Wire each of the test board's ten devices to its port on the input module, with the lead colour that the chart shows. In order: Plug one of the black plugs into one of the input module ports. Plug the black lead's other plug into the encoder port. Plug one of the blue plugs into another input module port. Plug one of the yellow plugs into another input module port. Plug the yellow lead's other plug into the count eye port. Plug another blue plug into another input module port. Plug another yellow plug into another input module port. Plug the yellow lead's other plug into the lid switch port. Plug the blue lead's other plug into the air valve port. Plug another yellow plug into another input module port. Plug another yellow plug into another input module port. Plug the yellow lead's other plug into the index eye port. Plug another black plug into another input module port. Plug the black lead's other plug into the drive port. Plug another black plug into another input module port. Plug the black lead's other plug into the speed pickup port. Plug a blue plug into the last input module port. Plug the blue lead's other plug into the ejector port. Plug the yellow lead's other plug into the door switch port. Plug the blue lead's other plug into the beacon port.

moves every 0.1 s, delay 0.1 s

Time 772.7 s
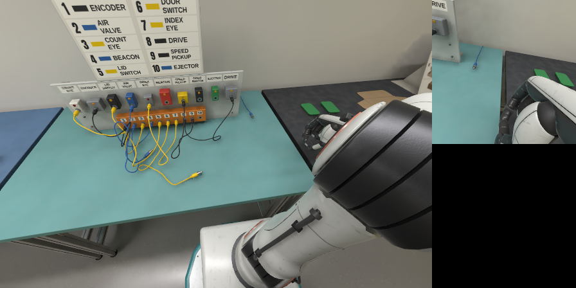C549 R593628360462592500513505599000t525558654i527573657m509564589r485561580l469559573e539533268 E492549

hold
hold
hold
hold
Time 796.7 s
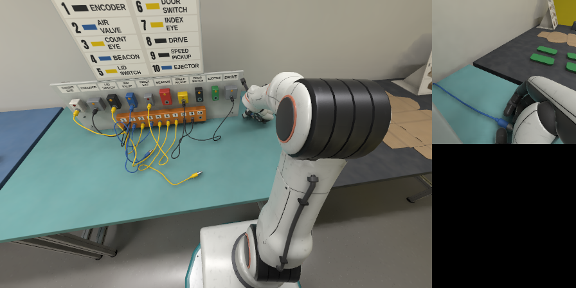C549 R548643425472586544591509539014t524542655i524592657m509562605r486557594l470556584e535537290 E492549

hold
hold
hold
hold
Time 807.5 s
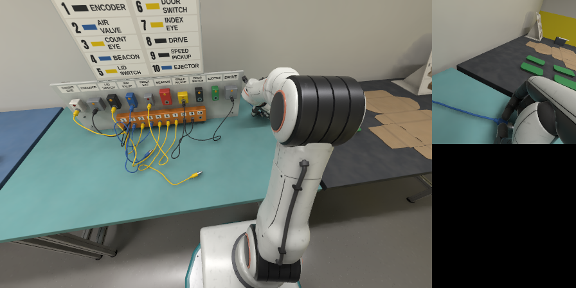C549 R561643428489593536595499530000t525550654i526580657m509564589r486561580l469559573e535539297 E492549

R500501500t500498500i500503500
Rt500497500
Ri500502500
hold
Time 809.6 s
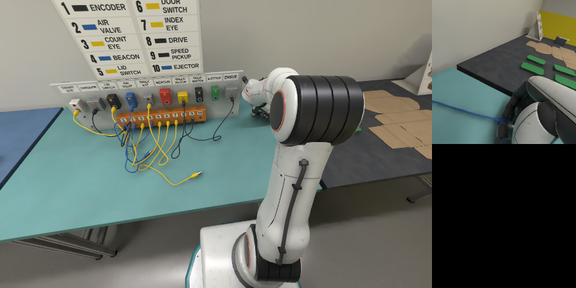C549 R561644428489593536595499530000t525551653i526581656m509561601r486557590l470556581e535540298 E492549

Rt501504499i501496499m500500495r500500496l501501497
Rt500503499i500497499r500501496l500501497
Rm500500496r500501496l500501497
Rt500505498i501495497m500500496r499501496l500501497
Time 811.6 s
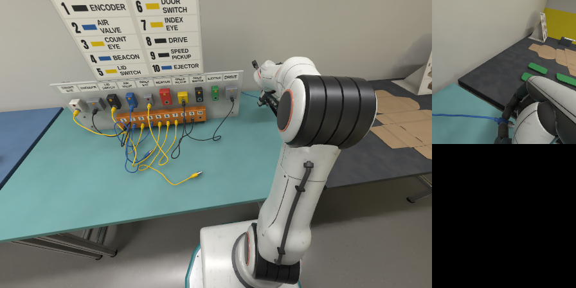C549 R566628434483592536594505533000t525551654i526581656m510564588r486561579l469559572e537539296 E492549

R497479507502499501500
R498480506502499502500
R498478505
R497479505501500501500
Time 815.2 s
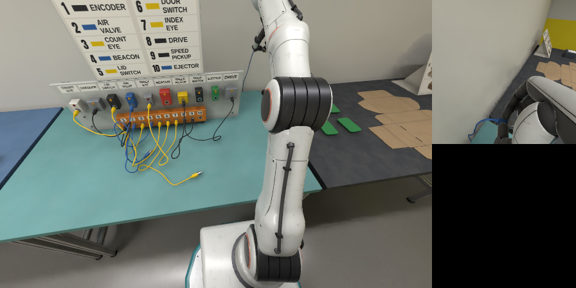C549 R552571454477586545594507534000t525551654i526581657m510564588r486561579l469559572e535546311 E492549

hold
hold
hold
hold
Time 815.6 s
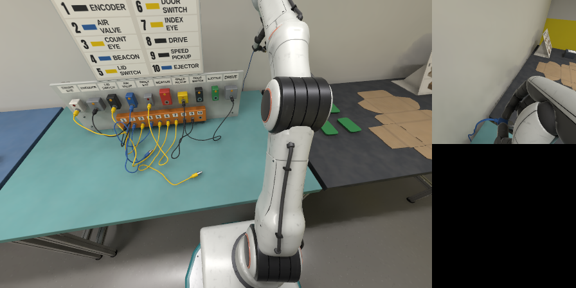C549 R552571454477586545594507534000t525551654i526581657m510564588r486561579l469559572e535546311 E492549

hold
hold
hold
hold
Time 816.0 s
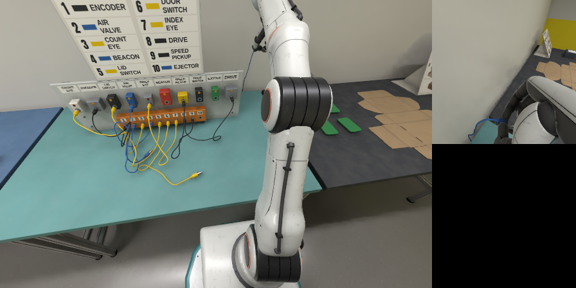C549 R552571454477586545594507534000t525551654i526581657m510564588r486561579l469559572e535546311 E492549

hold
hold
hold
hold
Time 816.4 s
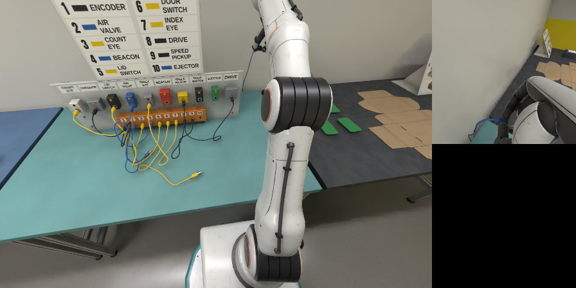C549 R552571454477586545594507534000t525551654i526581657m510564588r486561579l469559572e535546311 E492549

hold
hold
hold
hold
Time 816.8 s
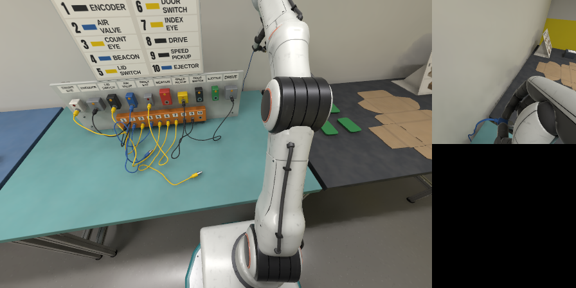C549 R552571454477586545594507534000t525551654i526581657m510564588r486561579l469559572e535546311 E492549

hold
hold
hold
hold
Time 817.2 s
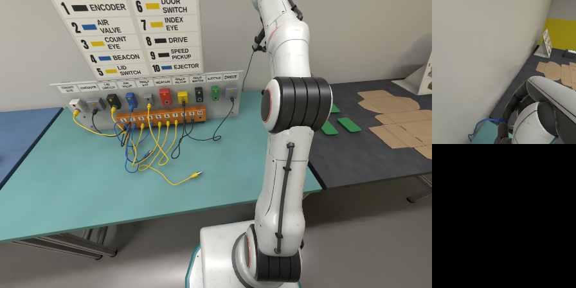C549 R552571454477586545594507534000t525551654i526581657m510564588r486561579l469559572e535546311 E492549

hold
hold
hold
hold
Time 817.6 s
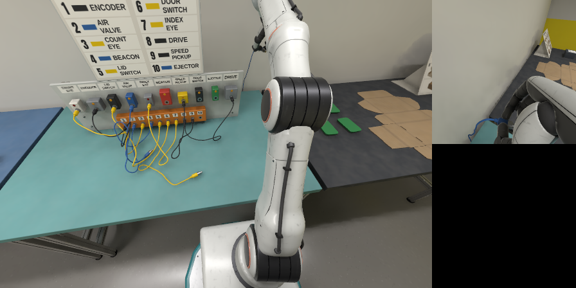C549 R552571454477586545594507534000t525551654i526581657m510564588r486561579l469559572e535546311 E492549

hold
hold
hold
hold
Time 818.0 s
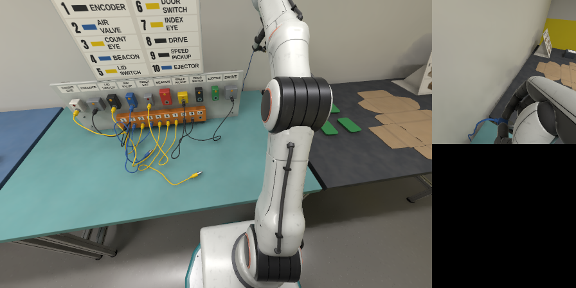C549 R552571454477586545594507534000t525551654i526581657m510564588r486561579l469559572e535546311 E492549

hold
hold
hold
hold
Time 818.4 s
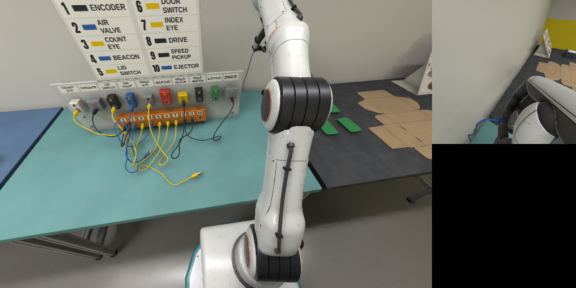C549 R552571454477586545594507534000t525551654i526581657m510564588r486561579l469559572e535546311 E492549

hold
hold
hold
hold
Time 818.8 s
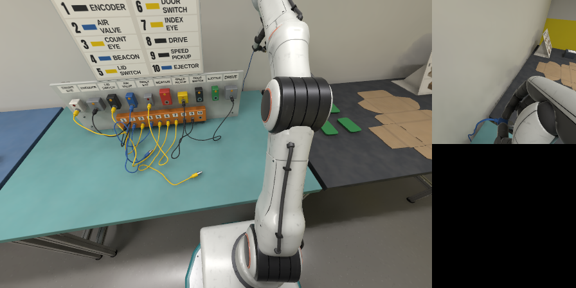C549 R552571454477586545594507534000t525551654i526581657m510564588r486561579l469559572e535546311 E492549

hold
R500498499
hold
R500498499
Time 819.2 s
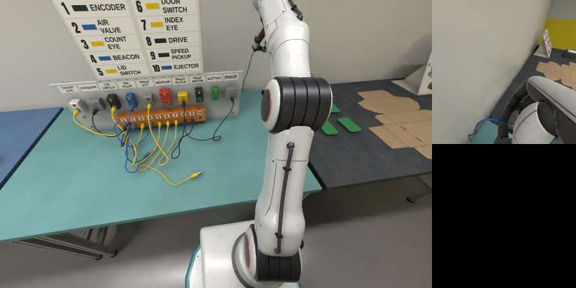C549 R552571454477586545594507534000t525551654i526581657m510564588r486561579l469559572e535546311 E492549

hold
R500498499
R500497499e500496500
hold
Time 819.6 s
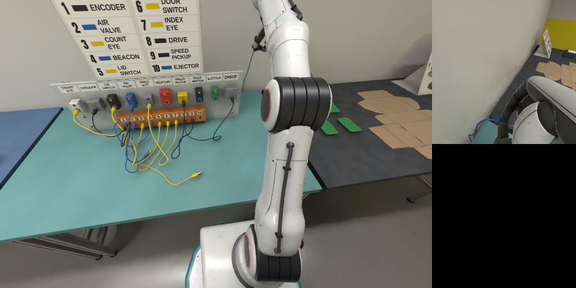C549 R552570454477586545594507534000t525551654i526581657m510564588r486561579l469559572e535546311 E492549

R501497498
hold
R500497499
R500497499
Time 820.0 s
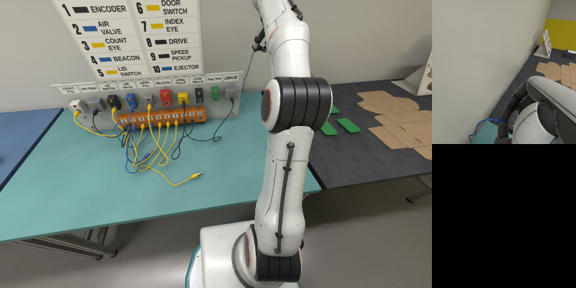C549 R552571454477586545594507534000t525551654i526581657m510564588r486561579l469559572e535546311 E492549

R500497499e500496500
R500497499
R500497499
R500497499
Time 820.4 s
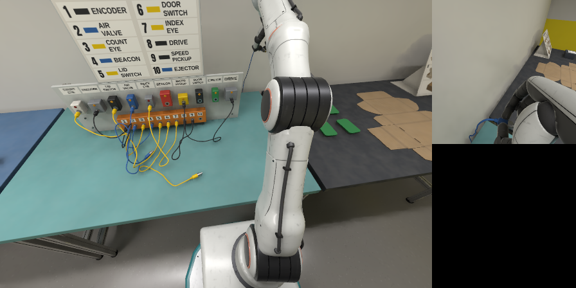C549 R555568454477586546594507533000t525551654i526581657m510564588r486561579l469559572e536544311 E492549

Re500496500
R501496498
R501496498
R500497499
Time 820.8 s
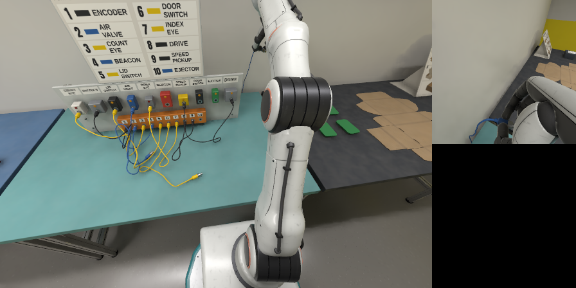C549 R555568454477586546594507533000t525551654i526581657m510564588r486561579l469559572e536544311 E492549

R500496499e500496500
R500496499
R500496498
R500497499e500497500
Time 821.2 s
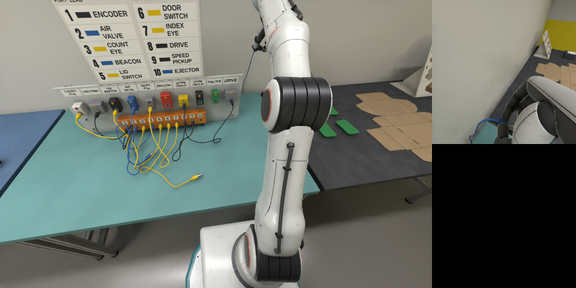C549 R555570455477586546594507534000t525551654i526581657m510564588r486561579l469559572e537546312 E492549

R500495499
R500495499
R500497499e500497500
R500496499
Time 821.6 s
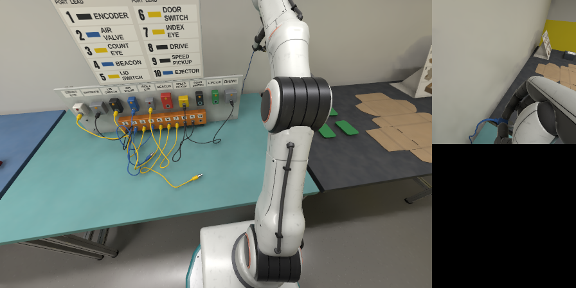C549 R555570455477586545594507534000t525551654i526581657m510564588r486561579l469559572e537546312 E492549

R501495498e500495500
R501495498
R500495499e500495500
R500496499
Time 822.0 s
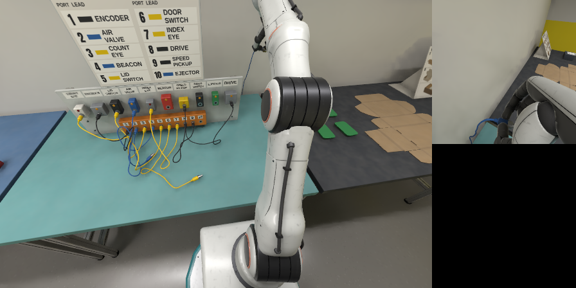C549 R556570459477586545594507534000t525551654i526581657m510564588r486561579l469559572e540546316 E492549

R500495499e500496500
R500495499
R500495499e500495500
R500496499
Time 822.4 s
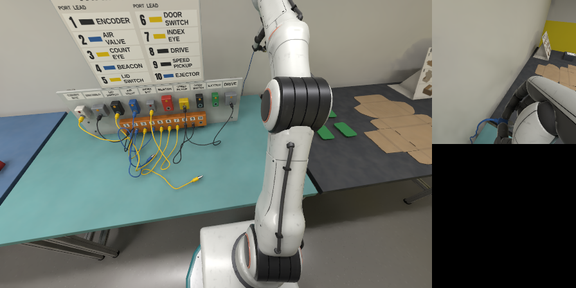C549 R556570459477586545594507534000t525551654i526581657m510564588r486561579l469559572e540546316 E492549

R501494499e500495500
R501495498
R500494498e500495500
R500495499
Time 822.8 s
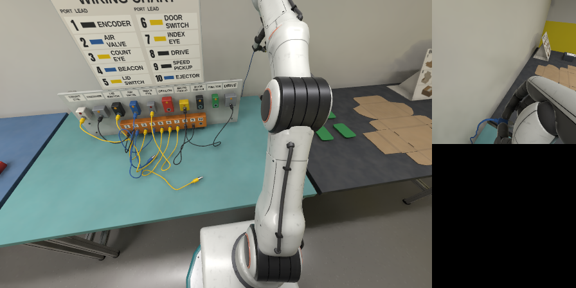C548 R552566457478586546595507532000t525551654i526581657m510564588r486561579l469559572e530542314 E492549

R500494499e500495500
R500495499
R500494499e500494500
R500495499
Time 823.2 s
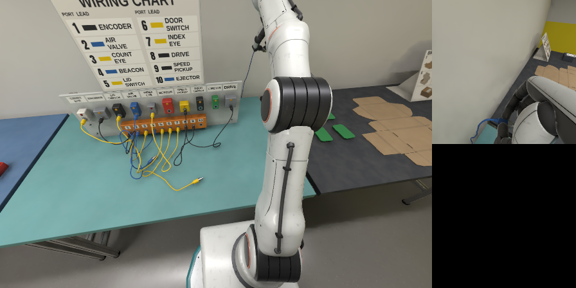C549 R555568453477586546594507533000t525551654i526581657m510564588r486561579l469559572e537544310 E492549

R500494498e500495500
R500495498
R500494499e500494500
R501494499
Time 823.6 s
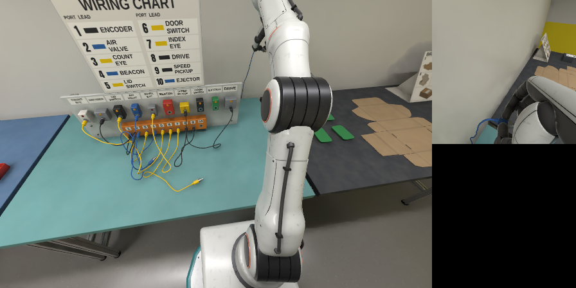C549 R553569455477586546594507533000t525551654i526581657m510564588r486561579l469559572e534544312 E492549

R501494499e500494500
R500494499
R500493499e500494500
R500494498
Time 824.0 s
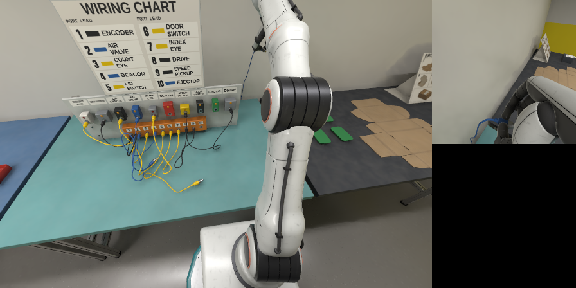C549 R553569455477586546594507533000t525551654i526581657m510564588r486561579l469559572e534545312 E492549

R500494498e500494500
R500495499
R500493499e500494500
R501494499
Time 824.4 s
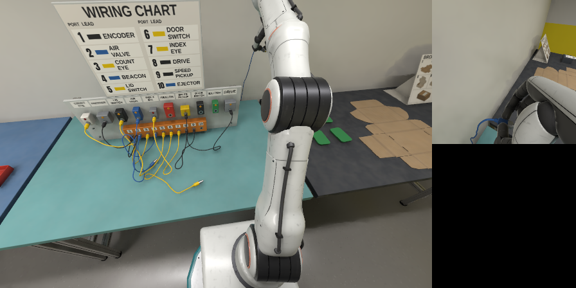C549 R550568453477586546594507533000t525551654i526581657m510564588r486561579l469559572e532543310 E492549

R501493499e500493500
R500494499
R500493498e500493500
R500494498
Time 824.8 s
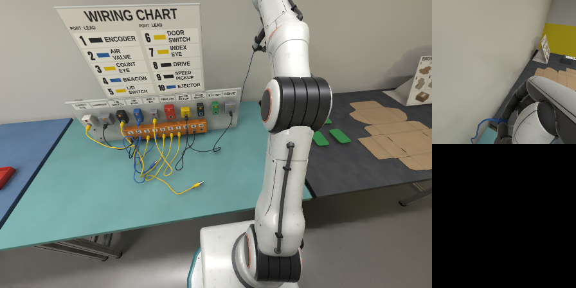C549 R554569454477586545594507534000t525551654i526581657m510564588r486561579l469559572e537544310 E492549

R500493499e500494500
R500494499
R500493499e500493500
R500494499
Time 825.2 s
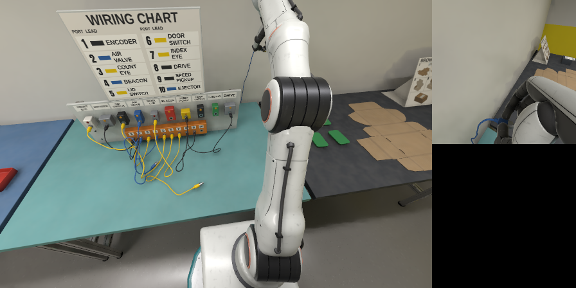C548 R552567458477586546594507534000t525551654i526581657m510564588r486561579l469559572e534543315 E492549

R500493499e500493500
R501494498
R501493498e500493500
R500494499
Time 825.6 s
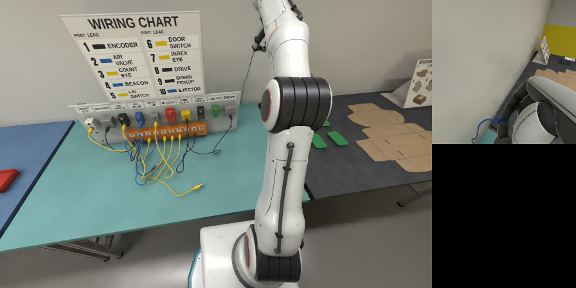C548 R550567456477586545594507535000t525551654i526581657m510564588r486561579l469559572e534542313 E492549

R500493499e500494500
R500494499
R500492498e500493500
R500494498
